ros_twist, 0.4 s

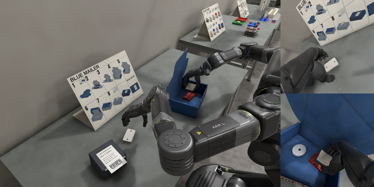R 429 -150 867, 0 0 -100, 99 16 0, 48, tips 15 14 125, 21 78 125, 3 78 125, -12 78 121, -28 74 109. L 502 297 868, -1 0 -100, -95 -32 1, 69, tips 15 -5 124, 21 -89 125, 4 -89 125, -13 -89 122, -28 -91 109. Base. Camera 80 826 1550, 48 -64 -60, -80 -61 1

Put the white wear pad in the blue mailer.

right_twist: {linear: {x: 0.000, y: 0.005, z: -0.093}, angular: {x: 0.00, y: 0.00, z: 0.00}}
right_gripper: {position: 0.034}
right_thumb: {thumb_x: 0.000, thumb_y: 0.000, thumb_z: 0.000}
right_index: {index_x: 0.000, index_y: 0.000, index_z: 0.000}
right_middle: {middle_x: 0.000, middle_y: 0.000, middle_z: 0.000}
right_ring: {ring_x: 0.000, ring_y: 0.000, ring_z: 0.000}
right_little: {little_x: 0.000, little_y: 0.000, little_z: 0.000}
left_twist: {linear: {x: 0.041, y: 0.052, z: -0.108}, angular: {x: -0.01, y: 0.01, z: 0.09}}
left_gripper: {position: 0.069}
left_thumb: {thumb_x: 0.000, thumb_y: 0.000, thumb_z: 0.000}
left_index: {index_x: 0.000, index_y: 0.000, index_z: 0.000}
left_middle: {middle_x: 0.000, middle_y: 0.000, middle_z: 0.000}
left_ring: {ring_x: 0.000, ring_y: 0.000, ring_z: 0.000}
left_little: {little_x: 0.000, little_y: 0.000, little_z: 0.000}
cmd_vel: {linear: {x: 0.000, y: 0.000}, angular: {z: 0.000}}
